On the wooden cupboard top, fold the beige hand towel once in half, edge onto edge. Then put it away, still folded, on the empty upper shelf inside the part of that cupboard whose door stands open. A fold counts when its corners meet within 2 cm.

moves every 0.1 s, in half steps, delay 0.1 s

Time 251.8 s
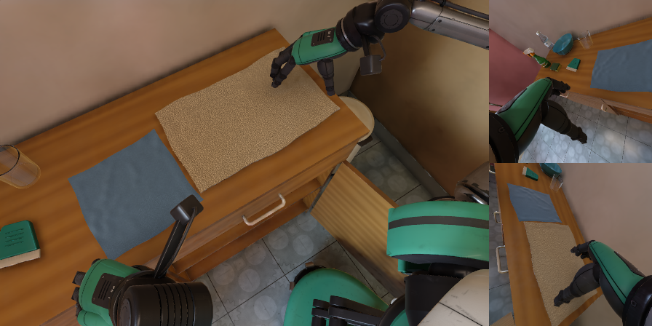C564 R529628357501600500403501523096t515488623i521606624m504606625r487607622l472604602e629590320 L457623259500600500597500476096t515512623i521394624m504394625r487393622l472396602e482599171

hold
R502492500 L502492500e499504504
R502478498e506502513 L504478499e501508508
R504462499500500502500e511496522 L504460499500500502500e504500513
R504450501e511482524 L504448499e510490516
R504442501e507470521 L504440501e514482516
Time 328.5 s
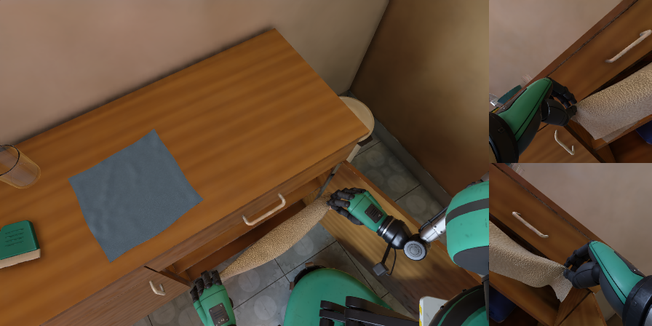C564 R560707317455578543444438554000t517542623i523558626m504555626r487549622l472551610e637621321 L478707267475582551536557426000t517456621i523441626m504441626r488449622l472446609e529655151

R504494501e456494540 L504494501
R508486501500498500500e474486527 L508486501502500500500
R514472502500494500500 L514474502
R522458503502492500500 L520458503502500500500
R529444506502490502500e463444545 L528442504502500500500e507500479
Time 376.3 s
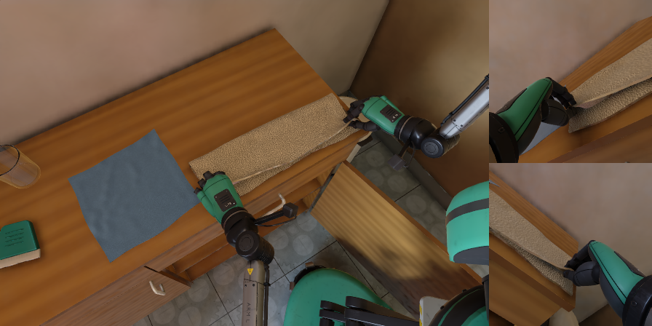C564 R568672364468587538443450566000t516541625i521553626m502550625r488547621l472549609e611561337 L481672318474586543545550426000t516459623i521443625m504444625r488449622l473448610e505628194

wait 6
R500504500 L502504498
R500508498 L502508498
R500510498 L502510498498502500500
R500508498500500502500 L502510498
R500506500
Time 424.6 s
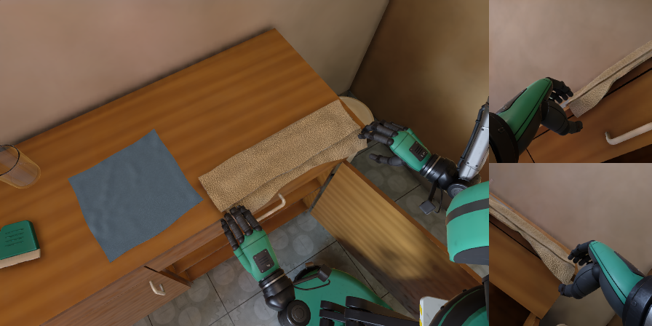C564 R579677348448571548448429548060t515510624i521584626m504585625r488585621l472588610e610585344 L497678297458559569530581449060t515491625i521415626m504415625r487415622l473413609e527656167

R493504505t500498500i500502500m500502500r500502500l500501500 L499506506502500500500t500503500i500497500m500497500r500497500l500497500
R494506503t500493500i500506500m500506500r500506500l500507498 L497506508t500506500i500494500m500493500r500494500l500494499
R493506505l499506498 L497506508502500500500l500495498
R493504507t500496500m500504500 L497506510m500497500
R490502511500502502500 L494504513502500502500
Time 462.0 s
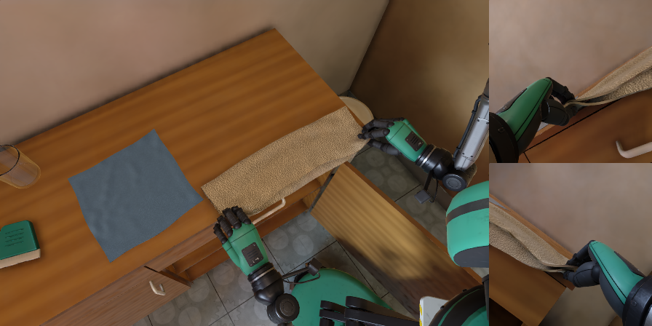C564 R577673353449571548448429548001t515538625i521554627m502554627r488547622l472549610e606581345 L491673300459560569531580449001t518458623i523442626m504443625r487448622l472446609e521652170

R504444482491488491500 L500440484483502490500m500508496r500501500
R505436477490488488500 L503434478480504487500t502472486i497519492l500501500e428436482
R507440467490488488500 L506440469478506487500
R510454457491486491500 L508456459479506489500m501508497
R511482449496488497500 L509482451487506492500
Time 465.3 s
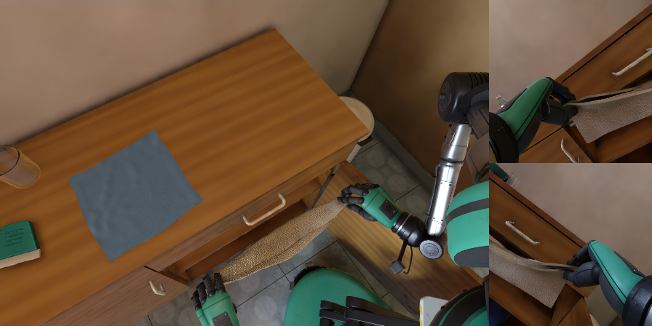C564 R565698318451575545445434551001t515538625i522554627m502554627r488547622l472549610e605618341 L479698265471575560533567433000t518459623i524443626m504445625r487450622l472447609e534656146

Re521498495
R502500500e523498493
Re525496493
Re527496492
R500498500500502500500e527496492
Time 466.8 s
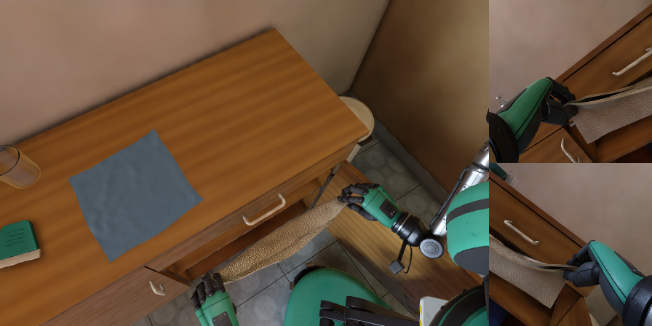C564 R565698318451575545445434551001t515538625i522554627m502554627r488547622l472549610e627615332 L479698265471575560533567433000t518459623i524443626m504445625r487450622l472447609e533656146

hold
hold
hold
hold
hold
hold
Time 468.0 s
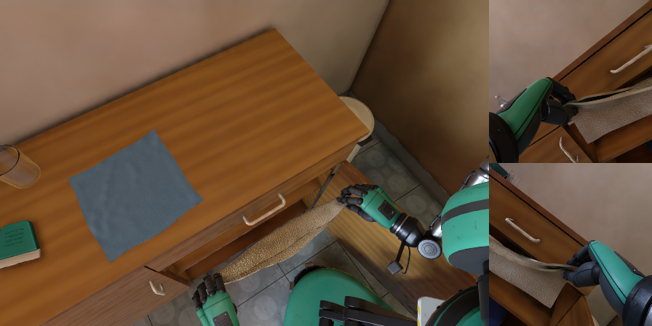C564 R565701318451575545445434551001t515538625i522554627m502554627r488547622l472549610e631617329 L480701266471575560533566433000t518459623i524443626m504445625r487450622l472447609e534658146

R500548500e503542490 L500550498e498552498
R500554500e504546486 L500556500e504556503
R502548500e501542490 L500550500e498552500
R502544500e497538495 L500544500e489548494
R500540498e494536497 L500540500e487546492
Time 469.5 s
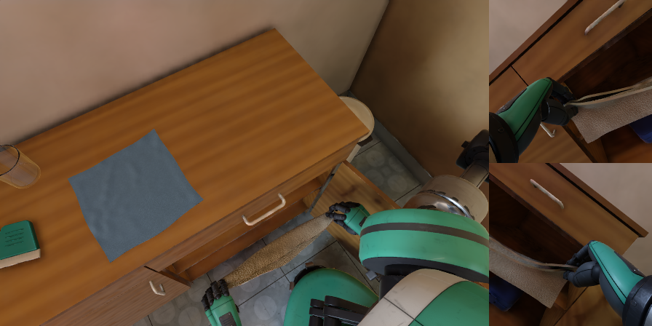C564 R566737318452575545444434551001t515538625i522554627m502554627r488547622l472549610e629648324 L480738265472575559534566433000t518459623i524443626m504445625r487450622l472447609e529699143

R500540500e495534491 L500538500e493554493
R500540500e495534489 L498536500e493554493
R500538500e498532486 L498536500e495556495
R498534502e498528484 L498532500500500502500e493556493
R498526502502500502500e498520484 L498524500e489552492
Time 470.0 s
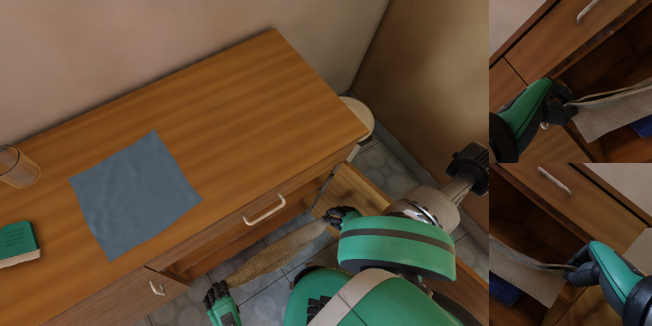C564 R566748318452575545444434551001t515538625i522554627m502554627r488547622l472549610e627657322 L480748265472575559534566433000t518459623i524443626m504445625r487450622l472447609e528713141

R498514500e505510477 L498510502502500502500e495536495
R500504500e512500475 L500500502e504516501
R502500500500500502500e510498483 Le506500503
hold
R500502500
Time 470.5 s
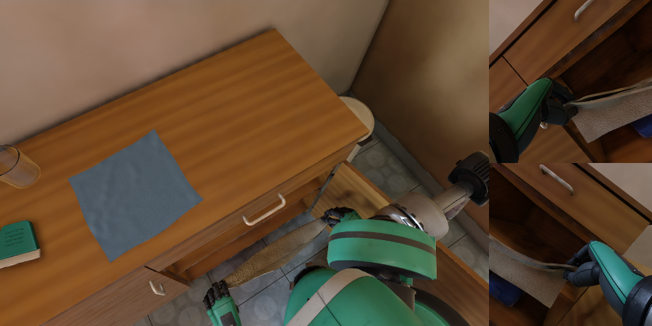C564 R565750318451575545445433551001t515538625i522554627m502554627r488547622l472549610e628659317 L479750266471574560533567433000t518459623i524443626m504445625r487450622l472447609e526720140

hold
hold
hold
hold
hold
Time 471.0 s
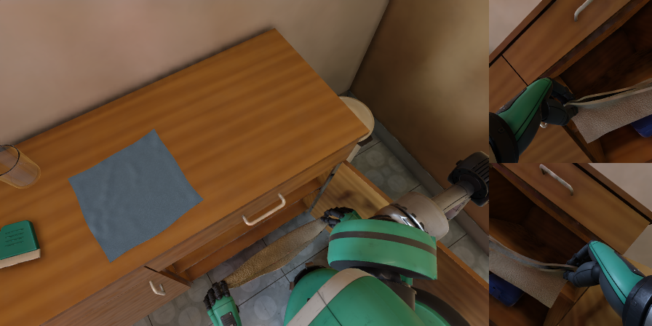C564 R565750318451575545445433551001t515538625i522554627m502554627r488547622l472549610e629659317 L479750266471575560533567433000t518459623i524443626m504445625r487450622l472447609e527720140

hold
hold
Le488496496
Le477492493
Le469488492
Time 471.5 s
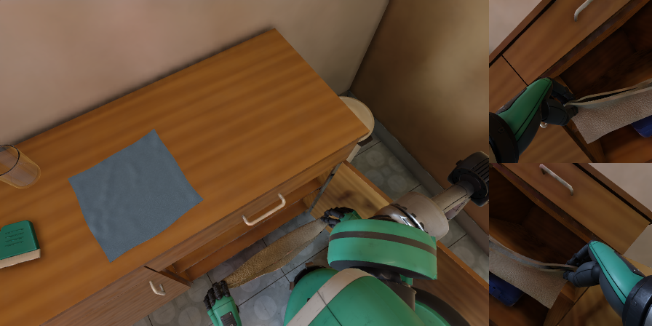C564 R565751318451575545445433551001t515538625i522554627m502554627r488547622l472549610e629659317 L479750266471575560533567433000t518459623i524443626m504445625r487450622l472447609e526720140

Le465486491
Le463484491
L500500498e459482492
Le454478494
Le450476495
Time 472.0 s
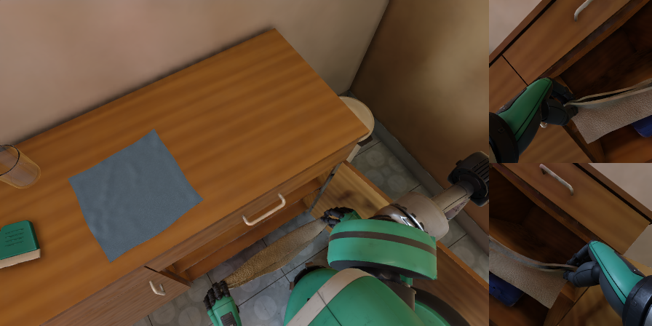C564 R565751318451575545445433551001t515538625i522554627m502554627r488547622l472549610e629659317 L479750266471575560533567433000t518459623i524443626m504445625r487450622l472447609e517717138

Le446472498
Le443470500
Le441466504
R499500504500502500500 L495500503e452474509
R494498513502504500500 L490498511500500500500e472488514
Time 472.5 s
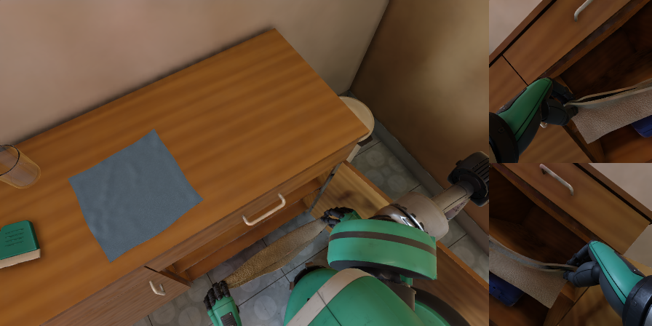C564 R565751318451575545445433551001t515538625i522554627m502554627r488547622l472549610e629659317 L479750266471575560533567433000t518459623i524443626m504445625r487450622l472447609e503709138

R484496526502506502500 L485498524502500502500e486504524
R474494539504510503500 L474496539504498503500e489512537
R464494554504514503500 L462494553506498503500e485516550
R459492565505516505500 L454494566506498503500
R454492572505516505500 L452494572506496503500
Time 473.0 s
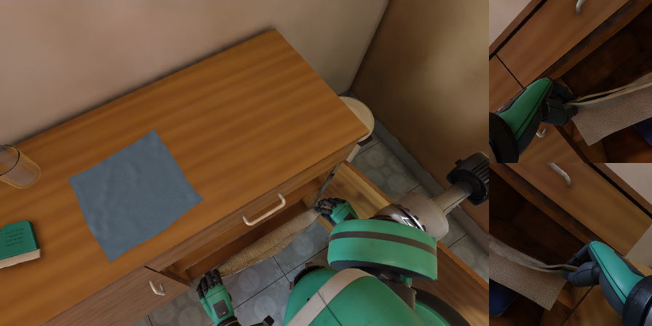C564 R559750328454572551451431554001t515538625i522554627m502554627r488547622l472549610e628660317 L473749275469572562533569436000t518459623i524443626m504445625r487450622l472447609e498710146

R453494574506516503500 L451494574506496503500
R453494576504514503500e491524509 L453496574503496505500
R453496576504514503500e488526514 L453498574504496503500
R453500576504512503500e488528514 L453500574504496503500
R455500576504510501500e484530516 L455502574502496502500e488494585
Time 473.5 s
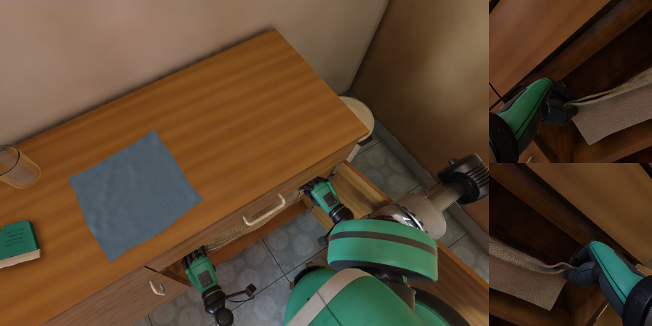C564 R547748347458569559460428556001t515538625i522554627m502554627r488547622l472549610e626666319 L461748293466569564533572439000t518459623i524443626m504445625r487450622l472447609e495714166

R455500574502510500500e479530519 L455500574502496502500e488488587
R454502572502510500500 L455498574502496502500e497486591
R458502569502510502500 L458502569502496500500e506484590
R461502563502508500500 L463504563e498472585
R466502554502506500500 L466504554500498502500e493464580
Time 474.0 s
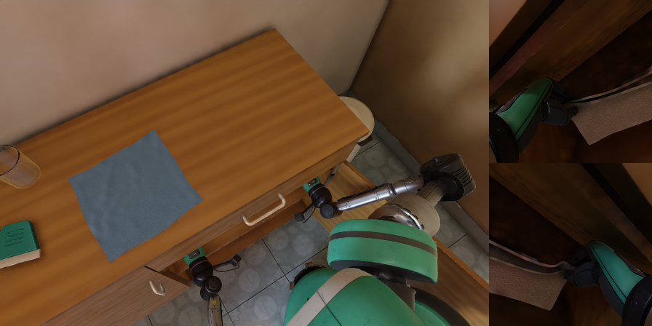C564 R535749368463567564467426558001t514538625i522554627m502554627r488547622l472549610e621674324 L448749315463567564534574442000t518459623i524443626m504445625r487450622l472447609e494711189

R471504546500504500500 L469504546500498502500e498462574
R476502539 L474502539
R481502532500502500500 L481504532
R486502524 L485504524
R492502515 L490502517
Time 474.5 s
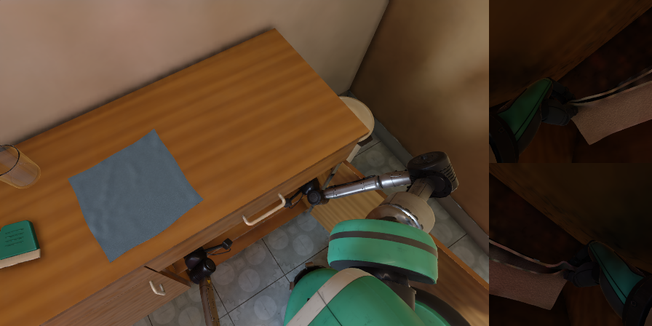C564 R528750379465567565468426559001t514538625i522554627m502554627r488547622l472549610e615679328 L442750325462567564534574442000t518459623i524443626m504445625r487450622l472447609e494702208

R495500507 L495500509
L497500504
hold
hold
hold
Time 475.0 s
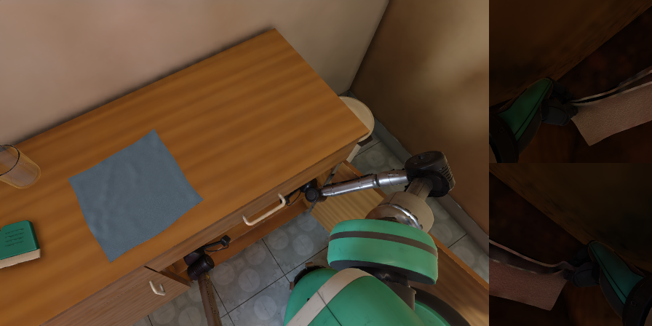C564 R527750381465567566468426559001t514538625i522554627m502554627r488547622l472549610e614680329 L441751327462567564534574442000t518459623i524443626m504445625r487450622l472447609e496699214

hold
hold
hold
hold
hold
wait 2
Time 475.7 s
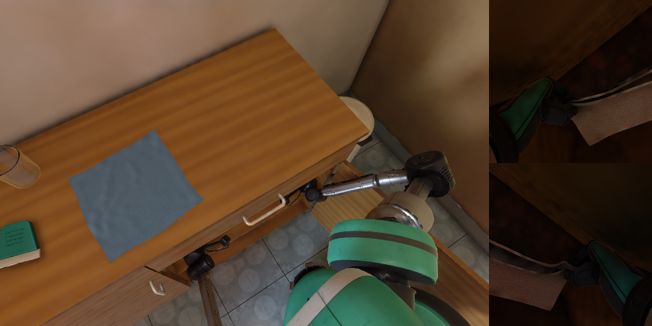C564 R527750381465567566468426559001t514538625i522554627m502554627r488547622l472549610e614680329 L441751327462567563534574442000t518459623i524443626m504445625r487450622l472447609e496699214

hold
R502506498 L501504496
R503514496498500500500 L503512494
R505526491496500497500 L506524489498500500500
R508532485496500497500 L510530485496500497500
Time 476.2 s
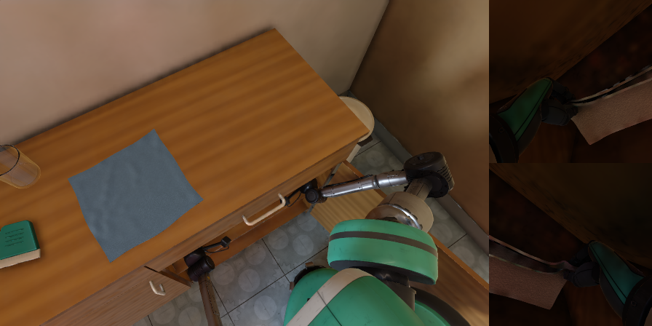C564 R527752381465567565468426559001t514538625i522554627m502554627r488547622l472549610e614681329 L441752327462567563535574442000t518459623i524443626m504445625r487450622l472447609e497699214

R513536480496502497500 L511536479494498497500
R515536476494500497500 L515538476494500497500
R518538474494500497500e499510496 L516536472494500497500
R518536472494500497500 L516536470496500497500
R516534470494500497500 L518534470496500497500
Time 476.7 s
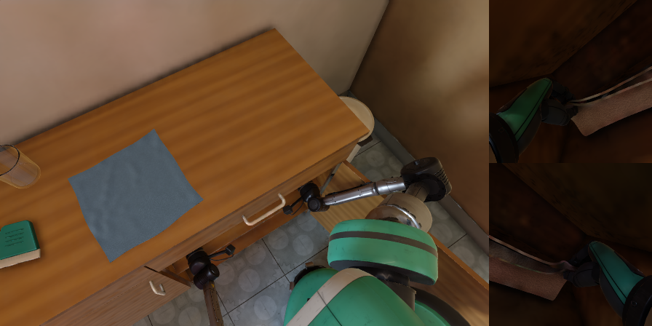C564 R531763374467571562467430563001t514538625i522554627m502554627r488547622l472549610e614684327 L445762320463571560537570439000t518459623i524443626m504445625r487450622l472447609e497703209

R518532470494500497500 L520532471494500497500
R518530470496500497500 L518530470494500497500
R518528470496500497500 L518528470496500497500
R518526470496500497500 L516526472496500497500
R516524472494500497500 L516524472
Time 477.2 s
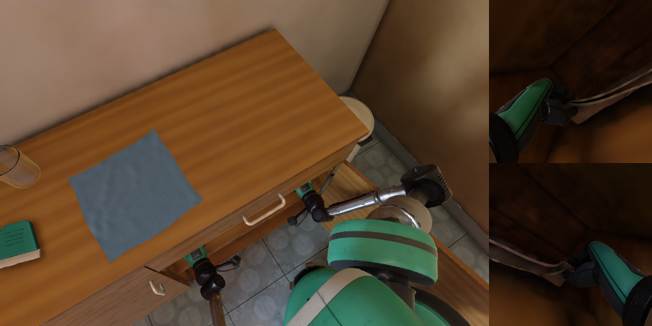C564 R536771366469574559465433566001t514538625i522554627m502554627r488547622l472549610e615688323 L449771312465574557538567436000t518459623i524443626m504445625r487450622l472447609e497709201

R515522476 L516522474498500498500
R513520478 L515522476498500498500
R513518480498500500500 L513518480498500498500
R513516482 L511516481
R510512485 L508510487
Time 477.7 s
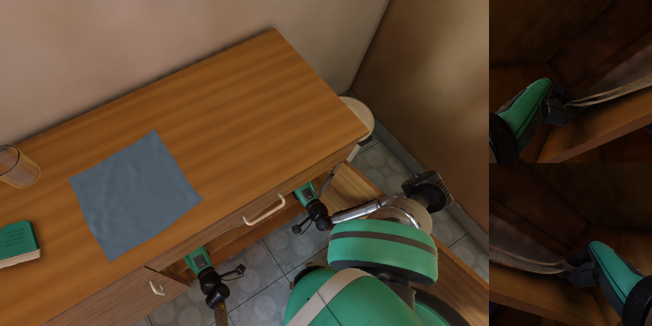C564 R539776361470576557464435567001t514538625i522554627m502554627r488547622l472549610e616690320 L453776307466576556539565435000t518459623i524443626m504445625r487450622l472447609e498713194

R505508491 L505508491498500500500
R503504494 L503504494
hold
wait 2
R502500502t504533484i498480491m503489494r500501500l500501500 L500500502t501475488i496516493m500506497r500499500l500499500
Rt503522492i498487495m502493496r500503500l500503500 L499500504500502500500t499486494i496510496m500503498r500496500l500496500
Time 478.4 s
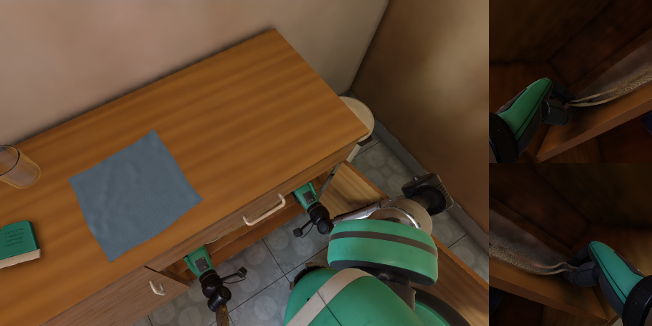C564 R541778358470576557464435567001t514538625i522554627m502554627r488547622l472549610e616691319 L454778304466576555540564435000t518459623i524443626m504445625r487450622l472447609e499714192

R501500504498500498500t501503498i500501499m501502498r500507500l500508500 L499500504t497505500i498497499m500494500r500488500l500492500
R499498504t501491499i501510499m500511499r500516500l500514500 L499500504t498513501i498491499m500489500r501489500l500489500
R499496504t501488499i501510498m500513499l500518500 L499498504t498515501i499491499m500489500r501493499
R499496504t501487499i500513498m500511499r500508499l500512500 L497496506i499493500m500493501r500493500l500492500
R497498504t500494500i500506500m500504500r500506500 Lt499504501i500498501m500498501l500495500
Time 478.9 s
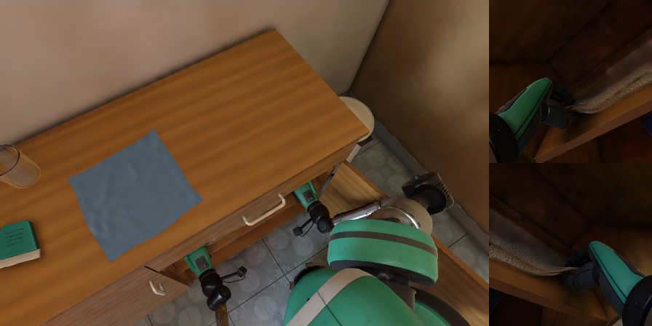C564 R541778359470577557464436568016t515532624i521562626m504564626r488561622l472563610e616691319 L454778305467576555539564434019t515470624i521435625m504435625r488439622l472437609e499713194

R497498504t500499500i500502500 L497496504l500496500
R500496502m500498500 Lt500499500r500498500
R502496502m500499500r500502500l500501500 L498496502r500498500l500498500
R508496499 L497496494m500499500
R514498498t500499500i500501500m500501500r500502500l500502500 L496496487t500501500i500499500
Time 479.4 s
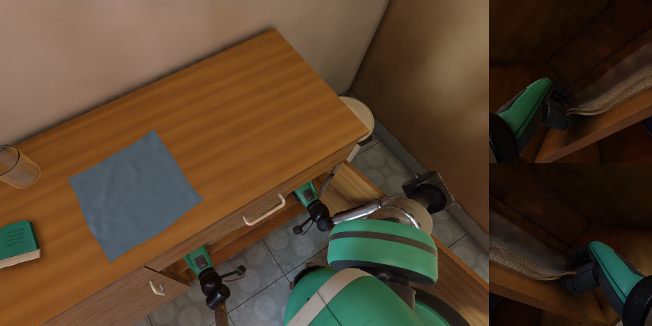C564 R540777360471577556464436568026t515526624i521567625m504567625r488567622l472569610e616690320 L453778306467577555539564434025t515473625i521433626m504433626r488433622l472431609e498713194

R519498497 L495498479r500499500
R521498495t500498501i500502501m500502500r500502500l500502500e503488505 L495500477t500502500i500498500m500498500r500498500l501498500
R523498491 L497500475
R522498485t500498500i500502500m500502500r500502500l500502500 L502498474t500502500i500498500l500498500
R523498477r500501500 L508498469m500499500r500499500
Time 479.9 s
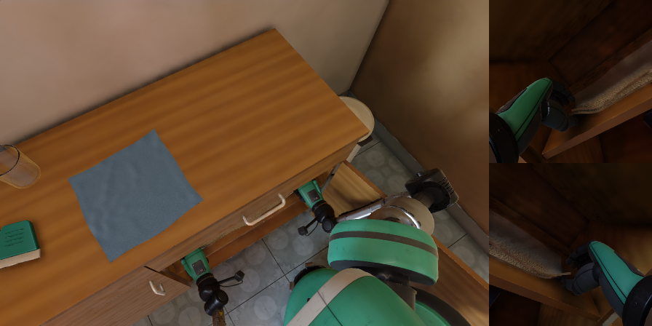C564 R545777359470577556464436568030t515524625i521569626m504569625r488570622l472571610e618687320 L452777301467576555539564434029t515475624i521431626m504431626r487430622l473429609e497713189

R522494471m500502500r500501500 L517494468t500502500i500498500m500498500r500498500l500498500
R523490465t500499500i500501500r500501500l500501500 L521490465
R524482459500498500500t500499500i500501500r500502500l500502500 L526482461498502498500t501502500i500498500l500498500
R525472453498496500500m500501500r500501500 L530474458
R526464447498494500500t500498500i500501500m500501500r500501500 L535466454498504498500m500499500r500499500e490494428
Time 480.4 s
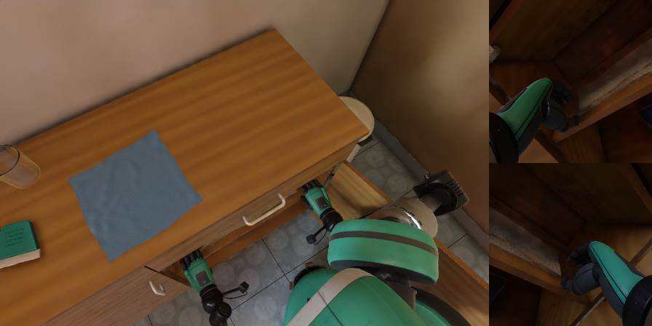C564 R551775351470577556463436568033t515523624i521571625m504571625r487572622l472573610e621684317 L456775292467577555539564434033t515477624i521429626m504429626r487428622l473426609e498716176

R524462445496494499500 L537462453496504497500t500501500
R524460443496494497500t500499500 L537460455496504497500
R522458445496494497500e511456506 L536456457496504497500e493490465
R518458446496492497500 L534456458496504497500e479468447
R512464457496492497500 L529462464496504497500
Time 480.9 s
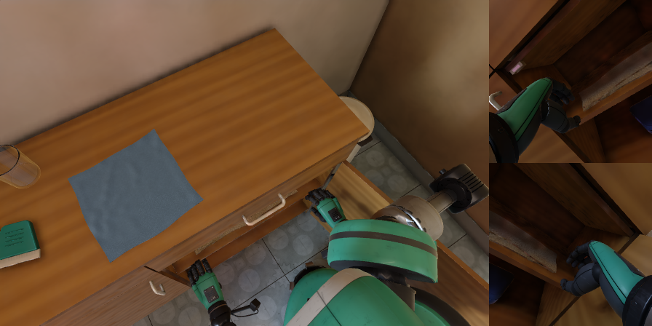C564 R557766337469579552459439568036t515521624i521572625m504572625r487573622l472574610e626673317 L465766282470579554539562431035t515478624i521428626m504428626r487427622l472426609e495713158

R508474469496494497500 L520476474496504497500
R504486484498496500500 L510486487
R501494494 L503494496498500500500
L502500500
hold
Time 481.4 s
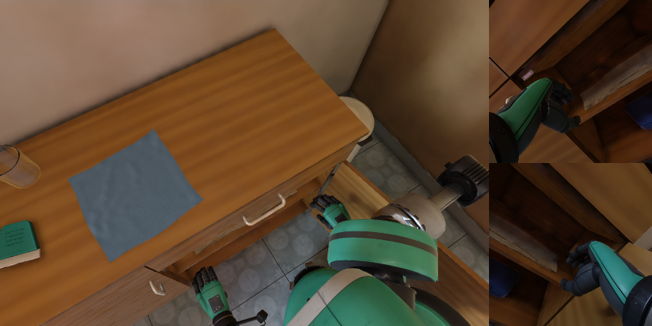C564 R560759329468581549455442567036t515521624i521572625m504572625r487573622l472574610e626667319 L471759275473581552538559429036t515478624i521428626m504428626r487427622l472426609e492707151

hold
hold
hold
hold
hold
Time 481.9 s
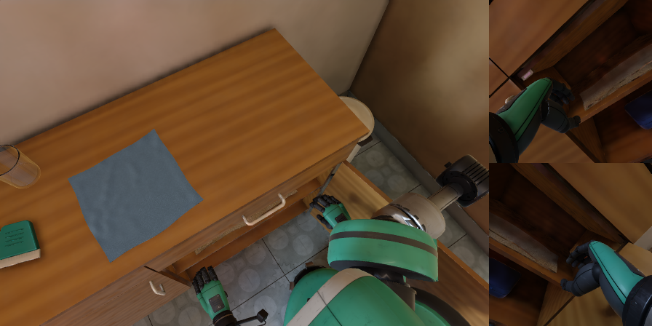C564 R559759329467581549455442567036t515521624i521572625m504572625r487573622l472574610e626667319 L471759275473581552538559428036t515478624i521428626m504428626r487427622l472426609e492707151

hold
hold
hold
hold
hold
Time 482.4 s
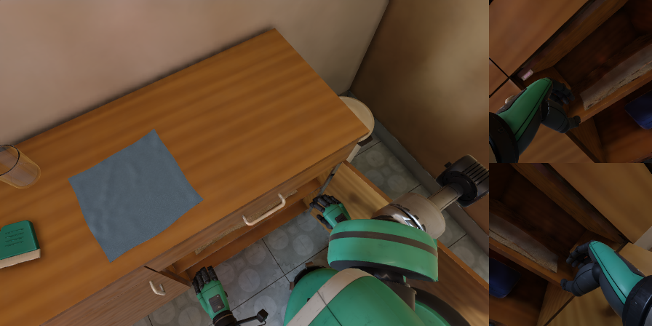C564 R559759329467581549455442567036t515521624i521572625m504572625r487573622l472574610e626667319 L471759275473581552538559428036t515478624i521428626m504428626r487427622l472426609e492707151

done
